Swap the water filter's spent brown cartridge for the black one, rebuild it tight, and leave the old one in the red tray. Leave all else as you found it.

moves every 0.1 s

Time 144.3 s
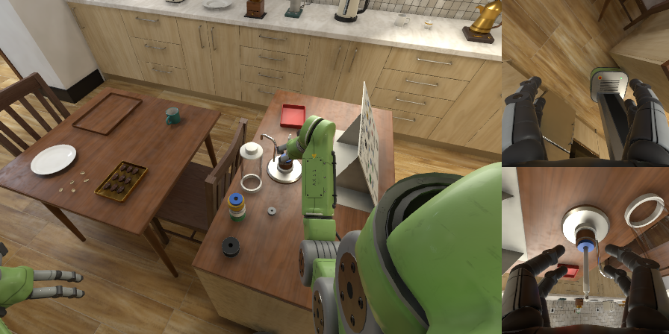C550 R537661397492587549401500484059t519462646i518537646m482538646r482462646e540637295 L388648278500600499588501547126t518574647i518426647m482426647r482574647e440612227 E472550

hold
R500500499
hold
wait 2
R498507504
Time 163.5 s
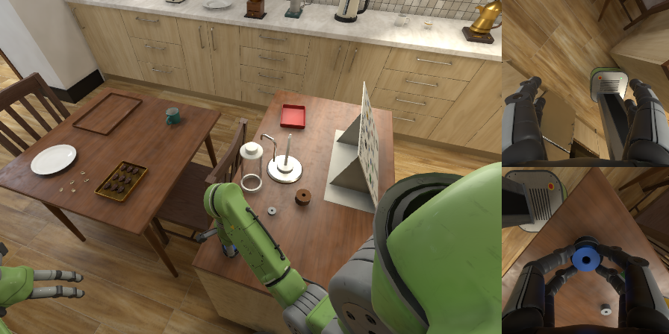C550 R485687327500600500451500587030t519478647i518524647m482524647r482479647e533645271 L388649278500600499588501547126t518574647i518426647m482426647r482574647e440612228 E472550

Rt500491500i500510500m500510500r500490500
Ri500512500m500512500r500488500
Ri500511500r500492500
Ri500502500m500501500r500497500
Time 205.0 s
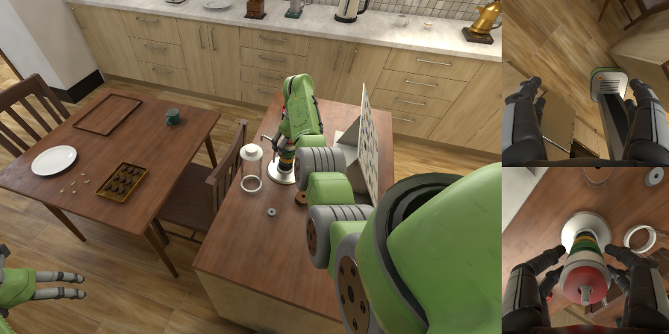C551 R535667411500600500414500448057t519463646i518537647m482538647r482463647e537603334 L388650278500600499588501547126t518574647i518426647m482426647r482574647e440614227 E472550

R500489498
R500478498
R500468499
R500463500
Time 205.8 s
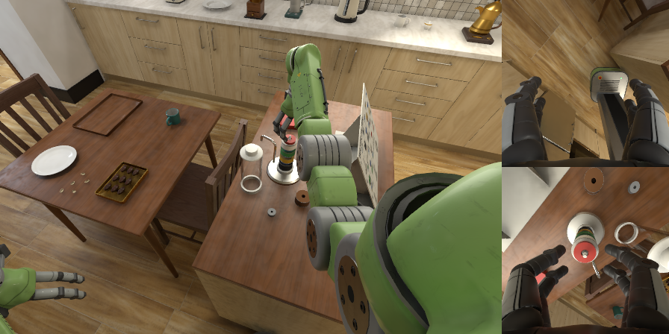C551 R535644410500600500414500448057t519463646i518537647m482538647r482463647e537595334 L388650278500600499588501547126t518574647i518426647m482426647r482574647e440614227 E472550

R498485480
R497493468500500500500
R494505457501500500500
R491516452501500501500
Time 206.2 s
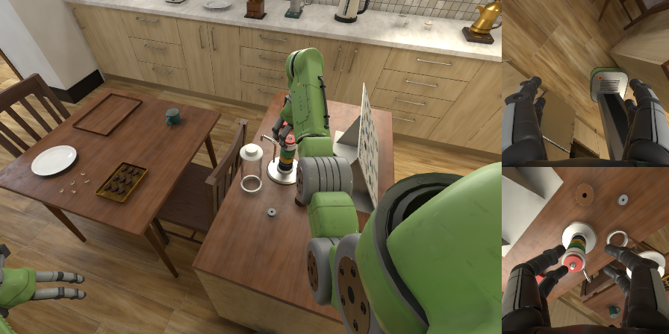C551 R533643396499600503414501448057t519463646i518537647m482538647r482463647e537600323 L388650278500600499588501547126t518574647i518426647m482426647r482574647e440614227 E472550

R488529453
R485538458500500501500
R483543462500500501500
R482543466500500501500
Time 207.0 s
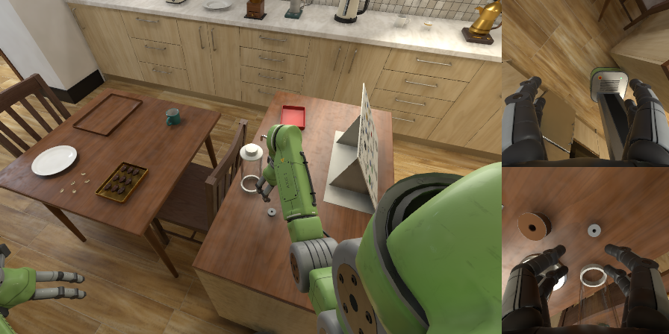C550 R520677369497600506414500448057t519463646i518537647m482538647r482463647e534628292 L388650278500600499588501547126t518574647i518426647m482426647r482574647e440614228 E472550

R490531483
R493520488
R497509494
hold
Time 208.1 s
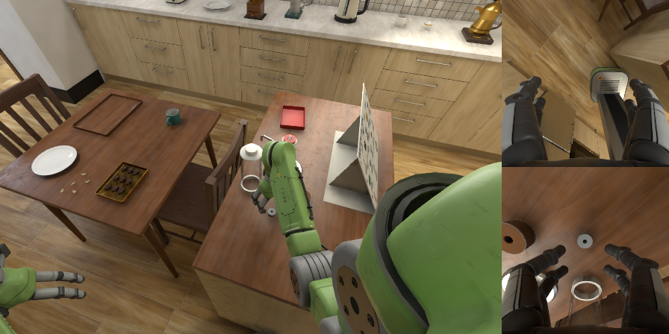C550 R517685365497600506414500448057t519463646i518537647m482538647r482463647e534633286 L388650278500600499588501547126t518574647i518426647m482426647r482574647e440614228 E472550

hold
hold
R500499499
R500504499t500505500i500495500m500494500r500505500e500507500
R500514500m500490500e500509500
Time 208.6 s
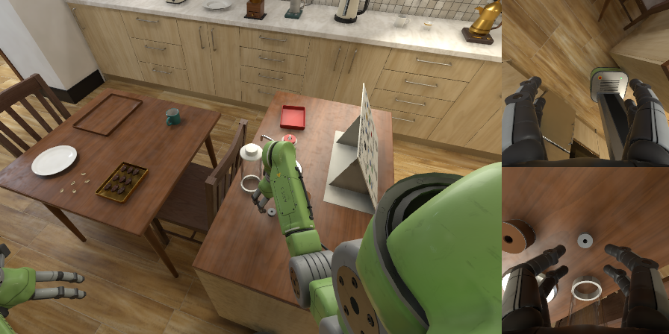C550 R517685365497600506414500448056t519464646i518536647m482537647r482464647e534633286 L388650278500600499588501547126t518574647i518426647m482426647r482574647e440614228 E472550

R500521500i500495500m500495500r500505500
R499520500t500504500i500495500m500495500r500505500
R499517500t500504500i500495500m500497500r500505500
R500513500i500494499m500493499r500506499
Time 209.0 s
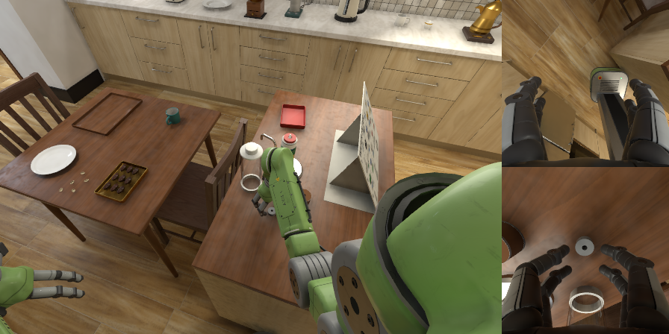C550 R517693365497600505414500448044t519470646i518530647m482529647r482470647e534635286 L388649278500600499588501547126t518574647i518426647m482426647r482574647e440613228 E472550

R500508499t500513496i500480494m500480494r500519494
Rt500502500i500496499m500496499r500504499
Rt500498501i500504501m500505501r500496501
R501499500i500509503
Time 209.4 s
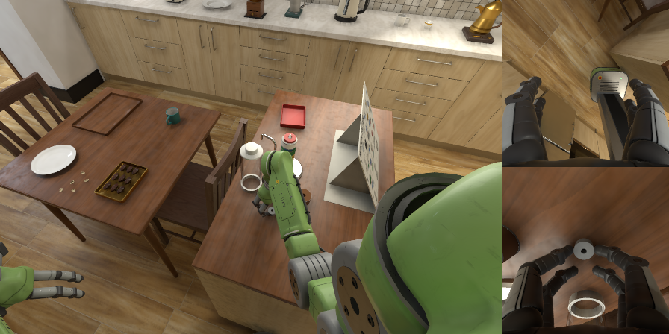C550 R517695365497600505414500449032t519475646i518523645m482521645r482478645e534636286 L388649278500600499588501547126t518574647i518426647m482426647r482574647e440613228 E472550

hold
Rt499505501i500494501m500494501r500505501
R501499500t500511500i500487500m500489501r500511501
Rt500512500i500487499m500488500r500512500
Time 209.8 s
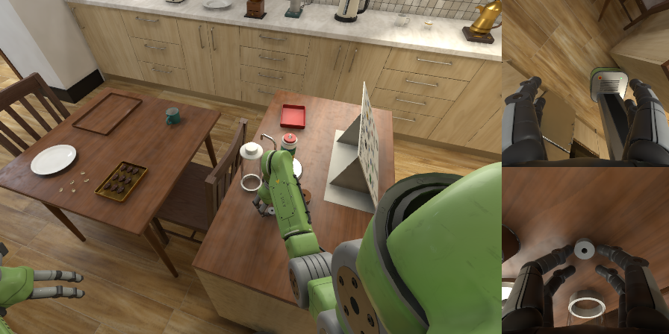C550 R517695366497600505414500448029t518478647i518522647m482521647r482478647e534635287 L388649278500600499588501547126t518574647i518426647m482426647r482574647e440613228 E472550

Rt500503499i500496499m500497499r500503499
Rt500505497i500492496m500496497r500504497
Rt500508496i500486494m500493496r500507496
Rt500509496m500491496r500509496
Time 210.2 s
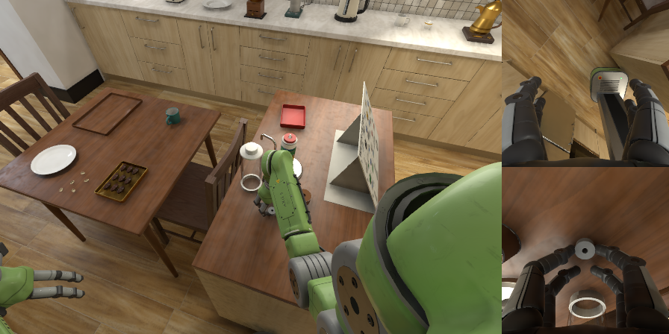C550 R517695366497600505414500448025t519479646i518520646m482514644r482486644e534635287 L388649278500600499588501547126t518574647i518426647m482426647r482574647e440613228 E472550

Rt500510497i500486496m500493498r500507498
hold
Rt500510497
Ri500486495
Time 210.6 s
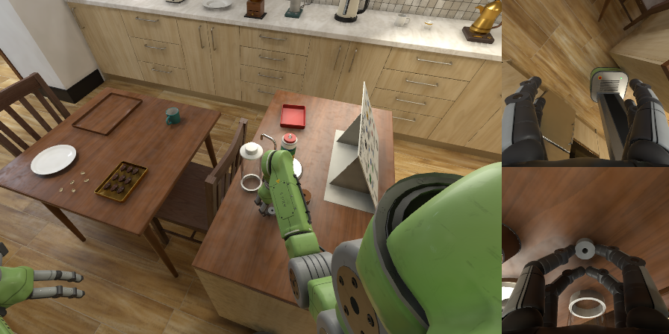C550 R517695366497600506414500448024t519480646i518520647m482507642r482492642e534635287 L388649278500600499588501547126t518574647i518426647m482426647r482574647e440613228 E472550

hold
hold
R500489499
R500479499500499500500
R501473499500494500500
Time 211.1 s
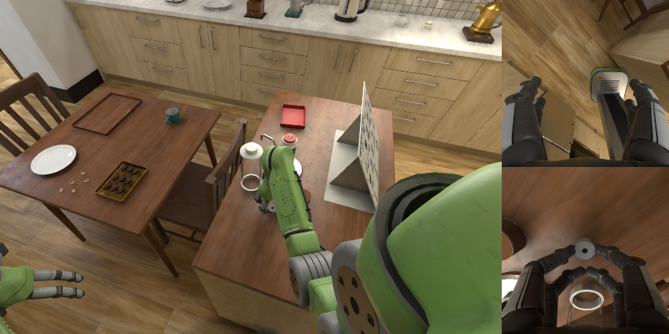C550 R517689366497600506415500447024t519480646i518520647m482507643r482492642e534635287 L388649278500600499588501547126t518574647i518426647m482426647r482574647e440613228 E472550

R503473500500488500500
R505471502500481500500
R508471503500476500500
R510474504499473500500
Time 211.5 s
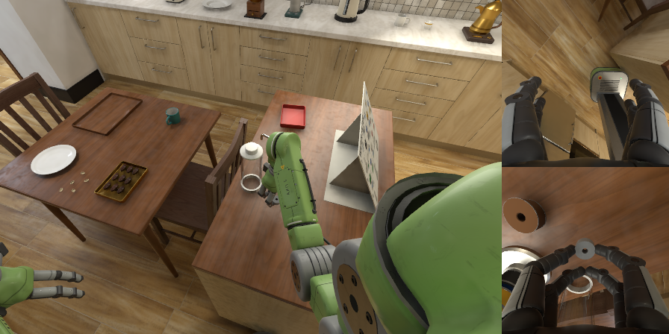C550 R520678367495600505434500425024t519480646i518520647m482507643r482492642e534630288 L388649278500600499588501547126t518574647i518426647m482426647r482574647e440613228 E472550

R510476505499472500500
R510478506500472500500
R509480506500472500500
R508482506500473500500
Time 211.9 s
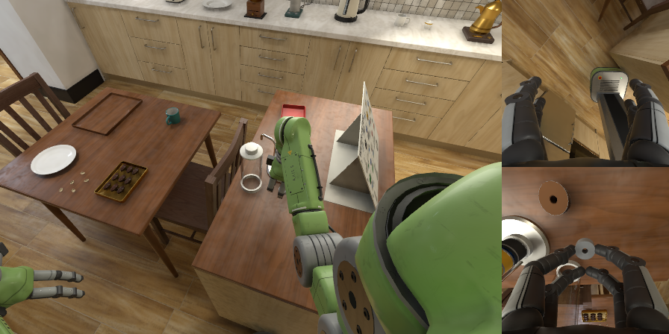C550 R523669370493600502469500405024t519480646i518520647m482507643r482492642e535624293 L388649278500600499588501547126t518574647i518426647m482426647r482574647e440613228 E472550

R506483507500473500500
R506483507500473500500
R507482508500472499500
R507482507500472499500
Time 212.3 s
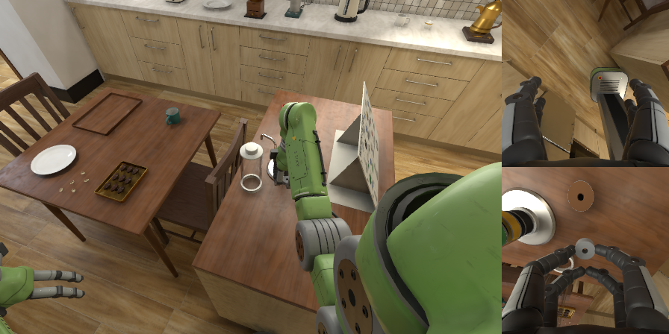C550 R526662373494600499509500400024t519480646i518520647m482507643r482492642e536617298 L388649278500600499588501547126t518574647i518426647m482426647r482574647e440613228 E472550

R507482508500472500500
R507484508500473500500
R507484509500473500500
R507484510500473500500
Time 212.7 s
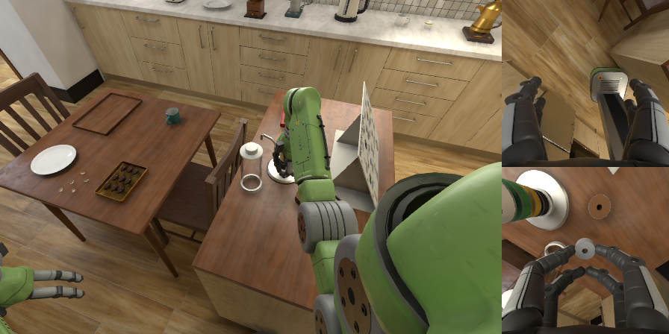C550 R529655377494600496547499412024t519480646i518520647m482507643r482492642e536609303 L388649278500600499588501547126t518574647i518426647m482426647r482574647e440613228 E472550

R507485511500472500500
R506486512501472500500
R505486512501473500500
R505487513500473500500
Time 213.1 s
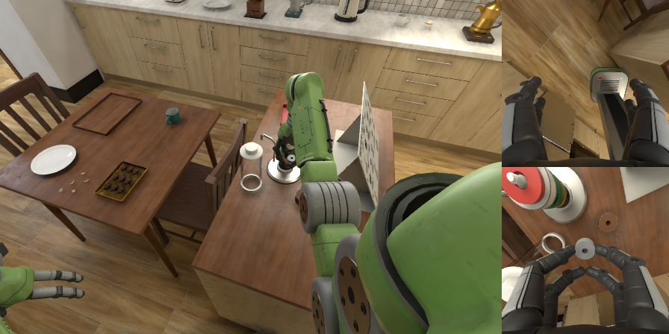C551 R531650383496600494578500437024t519480646i518520647m482507643r482492642e537601309 L388649278500600499588501547126t518574647i518426647m482426647r482574647e440613227 E472550

R505488514500473500500
R505488515501472500500
R505488515501472500500e500487518
R505490517500473500500e500490520
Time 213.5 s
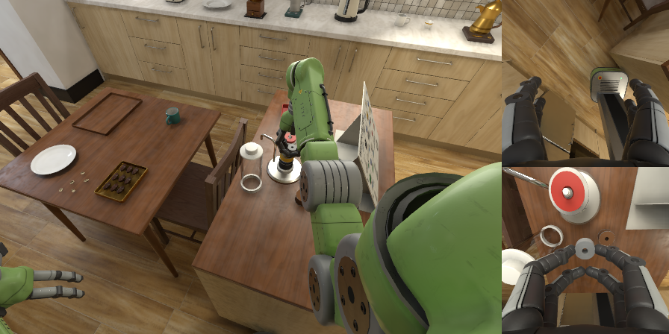C551 R533645390499600493597500474024t519480646i518520647m482507643r482492642e537594316 L388648278500600499588501547126t518574647i518426647m482426647r482574647e440613227 E472550

R505492518500473500500e500491521
R504492521501473500500e499493522 Le499499501
R503493522501473500500e499490523
R503494524501474500500
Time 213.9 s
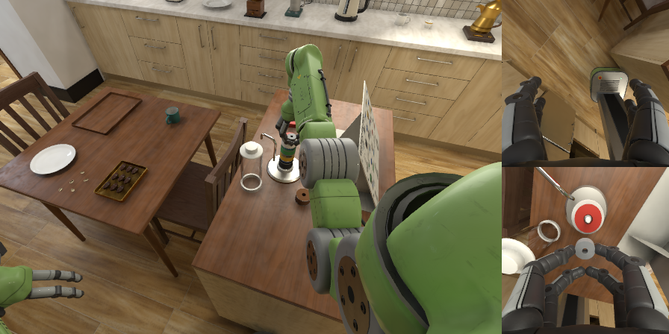C551 R535642399501600492599500513024t519480646i518520647m482507643r482492642e537589325 L388648278500600499588501547126t518574647i518426647m482426647r482574647e440612227 E472550

R503496524501477500500
R504499521501483500500
R503501515501488500500
R502501508
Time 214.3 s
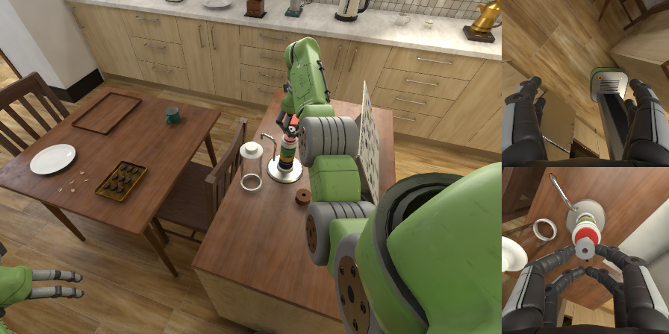C551 R536642407503600493593500536024t519480646i518520647m482507643r482492642e537583334 L388648278500600499588501547126t518574647i518426647m482426647r482574647e440612227 E472550

hold
hold
R500499497501500500500
hold
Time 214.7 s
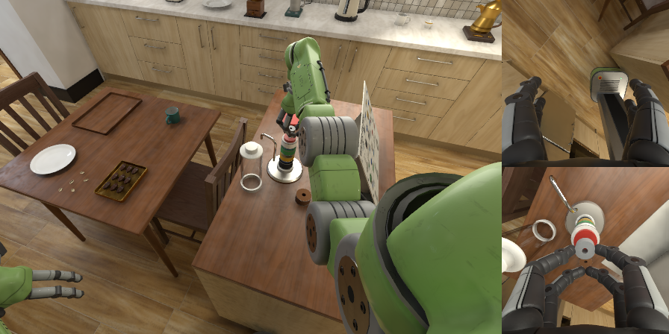C551 R536642408503600494593499536024t519480646i518520647m482507643r482492642e537583334 L388648278500600499588501547126t518574647i518426647m482426647r482574647e440612227 E472550

hold
hold
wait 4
R499500497
R500501497
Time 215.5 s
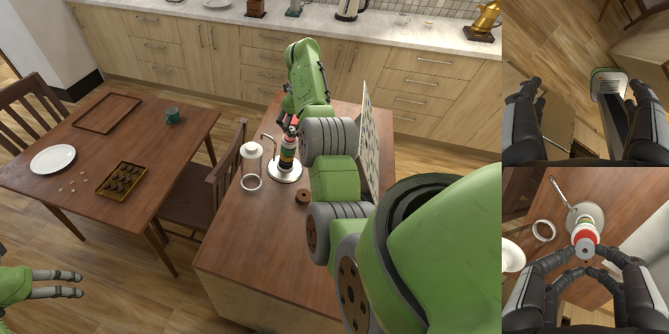C551 R536642408503600494593499536024t519480646i518520647m482507643r482492642e537584334 L388648278500600499588501547126t518574647i518426647m482426647r482574647e440612227 E472550

R501502498
R501502498
hold
hold
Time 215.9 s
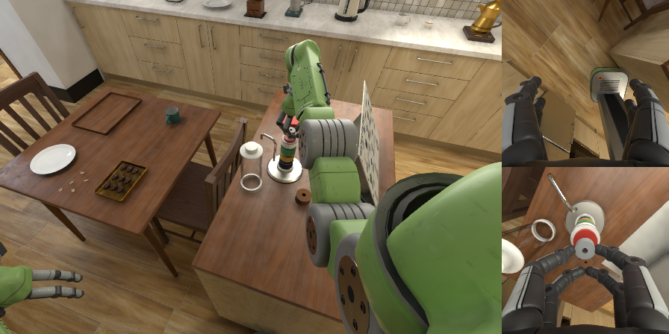C551 R537643407503600494593499536024t519480646i518520647m482507643r482492642e537585334 L388648278500600499588501547126t518574647i518426647m482426647r482574647e440612227 E472550

R500499499
hold
hold
R500502498
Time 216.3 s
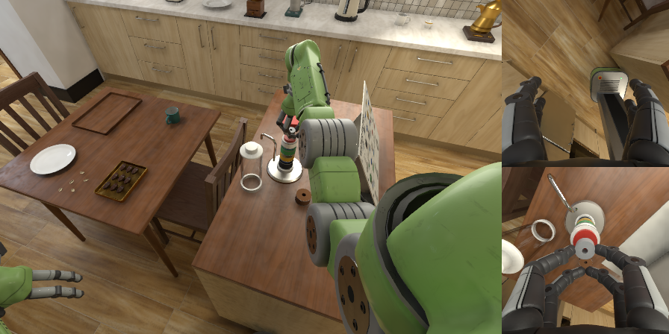C551 R537643407503600494593499536024t519480646i518520647m482507643r482492642e537584334 L388648278500600499588501547126t518574647i518426647m482426647r482574647e440612227 E472550

R500505498
R500507498
R500506499
R499504499
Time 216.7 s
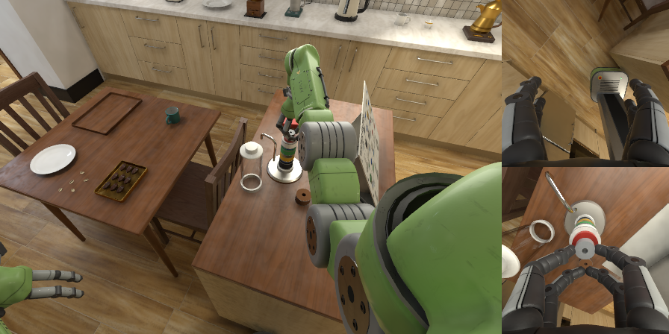C551 R537646408503600494593499536024t519480646i518520647m482507643r482492642e537586334 L388648278500600499588501547126t518574647i518426647m482426647r482574647e440612227 E472550

hold
hold
R497499498500521500500
R494499498500544500500
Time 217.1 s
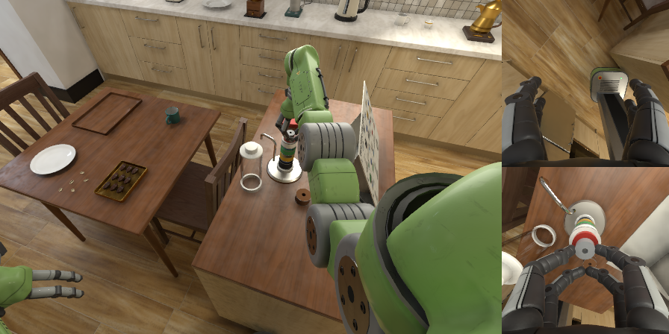C551 R536646407502600493599499516024t518480646i518520647m482507643r482492642e537587334 L388648278500600499588501547126t518574647i518426647m482426647r482574647e440612227 E472550

R493499498500554500500
R493500499501554500500
R494500501501554500500
R495500502500555500500
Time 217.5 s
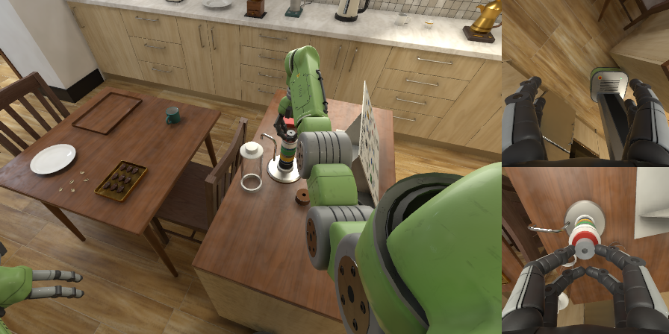C551 R533647408497600495581500442024t518480646i518520646m482507643r482492642e537593334 L388648278500600499588501547126t518574647i518426647m482426647r482574647e440612227 E472550

R496500504500555500500
R497500505500555500500
R498499505500554500500
R499499505500554500500
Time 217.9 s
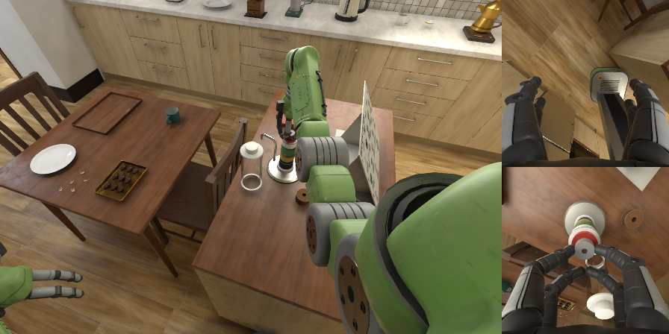C551 R531647411494600499516500401024t518479647i518520646m482507643r482492642e537597335 L388648278500600499588501547126t518574647i518426647m482426647r482574647e440612227 E472550

R501500505500555500500
R502500505500555500500
R504500504500554500500
R505500503500555500500
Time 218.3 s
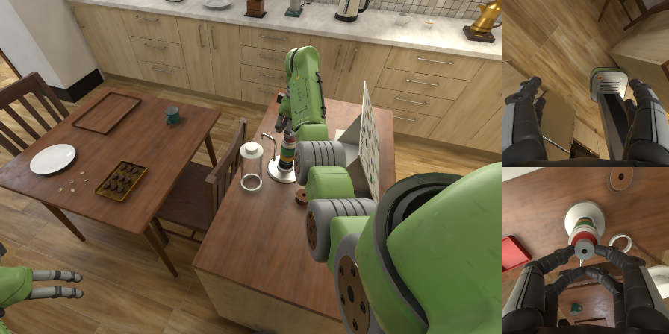C551 R532647413494600504441500420024t518479647i518520646m482507643r482492642e537601335 L388648277500600499588501547126t518574647i518426647m482426647r482574647e440612227 E472550

R507500502500555500500i501487496
R508499501500555500500
R509499500500554500500
R509499498500555500500
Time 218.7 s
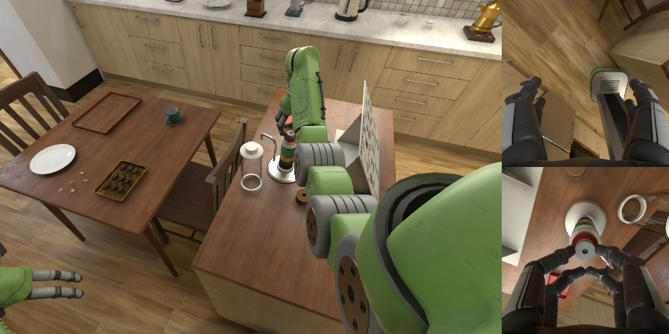C551 R535647415499600507401499486024t518480646i518520647m482507643r482492642e537603336 L388648277500600499588501547126t518574647i518426647m482426647r482574647e440612226 E472550

R508498496500555500500
R508498495500555499500
R507498494500554499500
R506498492500554500500
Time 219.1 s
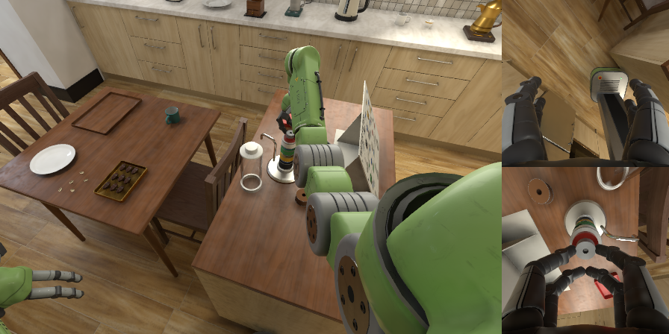C551 R538647414504600506421500561024t518480646i518521647m482507643r482492642e537604336 L388648277500600499588501547126t518574647i518426647m482426647r482574647e440612226 E472550

R505498491500554500500
R503498491500554500500
R501498490500554500500
R500498490500554500500i501484495
